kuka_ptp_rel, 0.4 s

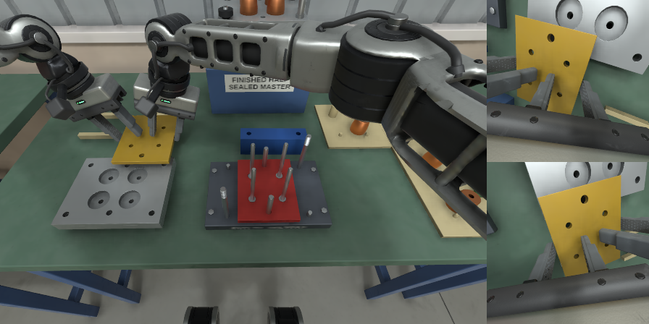R joints 87 -12 -95 53 -81 69 -118, 475 174 68, 0 31 -95, -2 95 31, 42. L joints 99 57 -110 92 -69 67 -150, 472 259 69, 1 -31 -95, -2 95 -31, 42. Torso joints 382. Base. Head 0 52. Camera 114 0 420, 62 0 -79, 0 -100 0

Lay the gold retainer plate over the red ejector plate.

R: PTP_REL {A1 0.18, A2 0.24, A3 -0.04, A4 0.71, A5 -0.11, A6 -0.10, A7 0.49}
R: GRIP(38.8)
L: PTP_REL {A1 0.19, A2 0.28, A3 -0.01, A4 0.49, A5 -0.16, A6 -0.02, A7 0.24}
L: GRIP(39.2)
SET_base({forward 2.6, left 0.0, turn_left 0.00})
